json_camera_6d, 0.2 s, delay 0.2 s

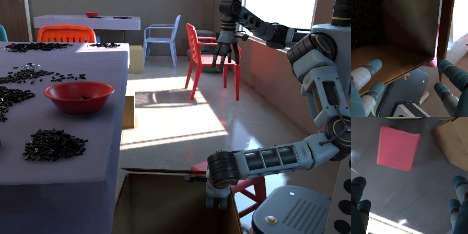R 212 -228 1344, -3 94 35, -62 26 -74, 112, tips 19 -66 131, 19 66 131, -19 66 131, -19 -66 131. L 118 216 948, 3 43 90, 7 -90 43, 73, tips 19 45 131, 19 -45 132, -19 -45 132, -19 45 132. Camera 1088, 3 -94 -35
{"right": {"position": [0.212, -0.228, 1.344], "rotation": [0.782, 0.238, -0.576, -0.622, 0.260, -0.738], "gripper": 0.112, "thumb": [0.019, -0.066, 0.131], "index": [0.019, 0.066, 0.131], "middle": [-0.019, 0.066, 0.131], "ring": [-0.019, -0.066, 0.131]}, "left": {"position": [0.118, 0.216, 0.948], "rotation": [-0.998, -0.049, 0.051, 0.066, -0.902, 0.427], "gripper": 0.073, "thumb": [0.019, 0.045, 0.131], "index": [0.019, -0.045, 0.132], "middle": [-0.019, -0.045, 0.132], "ring": [-0.019, 0.045, 0.132]}}

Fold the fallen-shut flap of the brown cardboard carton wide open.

{"right": {"position": [0.212, -0.227, 1.344], "rotation": [0.782, 0.240, -0.575, -0.622, 0.260, -0.739], "gripper": 0.112, "thumb": [0.019, -0.066, 0.131], "index": [0.019, 0.066, 0.131], "middle": [-0.019, 0.066, 0.131], "ring": [-0.019, -0.066, 0.131]}, "left": {"position": [0.118, 0.221, 0.959], "rotation": [-0.997, -0.049, 0.052, 0.067, -0.902, 0.426], "gripper": 0.074, "thumb": [0.019, 0.045, 0.131], "index": [0.019, -0.045, 0.132], "middle": [-0.019, -0.045, 0.132], "ring": [-0.019, 0.045, 0.132]}}
